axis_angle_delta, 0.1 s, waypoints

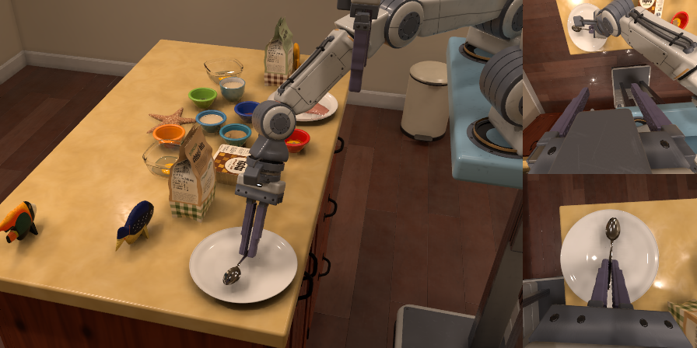R 700 353 37, 8 44 -89, 99 -17 0, 6. L 542 279 384, 0 0 -100, 0 -100 0, 80. Camera 501 1116 776, 18 -79 -58, -97 -23 1

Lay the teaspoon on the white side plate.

right position: 0.0 0.0 0.0; gripper: 0.0
left position: 0.0 0.0 0.0
